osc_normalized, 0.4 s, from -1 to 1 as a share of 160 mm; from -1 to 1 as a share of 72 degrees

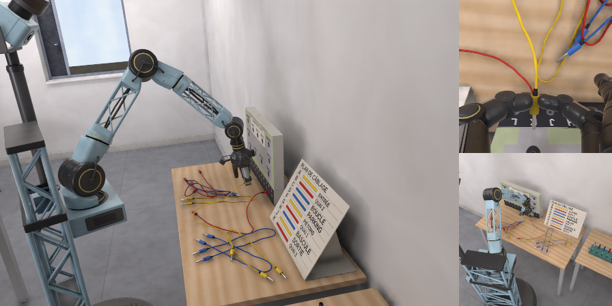R 747 -97 112, 15 -2 -99, 34 94 3, 5, tips 0 -16 158, 30 95 176, 0 13 161, -30 95 176. Base. Camera -82 -1439 888, 45 81 -37, 86 -51 -7

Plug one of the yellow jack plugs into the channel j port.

[0.254, 0.141, -0.387, -0.017, 0.003, 0.000, 1.00, 0.000, 0.000, 0.000, 0.000, 0.000, 0.000, 0.000, 0.000, 0.000, 0.000, 0.000, 0.000, 0.000, 0.000, 0.000]
